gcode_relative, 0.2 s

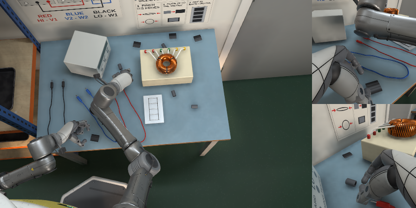R 748 -25 35, 48 38 -79, 62 -78 0, 0, tips 18 42 123, 19 60 124, 7 47 80, -11 44 71. L 419 42 44, 1 -55 -83, -100 -2 0, 21, tips 15 -25 122, 17 -77 123, 7 -47 81, -11 -43 72. Base. Camera 223 -344 1382, 29 8 -95, 21 -98 -2

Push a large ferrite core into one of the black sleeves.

T1 G91 G1 X6.4 Y-4.8 Z5.2 A0.0 B0.0 C-3.6 S9.9
T1 M100 (thumb) -1.4 -7.4 0.1
T1 M100 (index) -1.0 6.4 -0.5
T2 G91 G1 X0.6 Y0.2 Z-0.3 A0.0 B0.0 C0.0 S21.2
